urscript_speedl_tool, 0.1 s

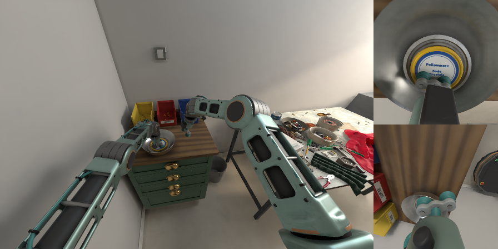R -6 516 597, -22 97 11, 52 21 -83, 40. L -193 632 587, 1 99 16, 100 -1 -4, 40. Camera 1544, 0 61 80, 100 0 0

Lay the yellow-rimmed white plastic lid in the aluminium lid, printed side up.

speedl(in_tool([0.000, 0.000, 0.000, 0.00, 0.00, 0.00]), a=5) # right
rq_move(0) # right
speedl(in_tool([-0.001, 0.002, -0.056, 0.00, 0.00, 0.00]), a=5) # left
rq_move(0) # left
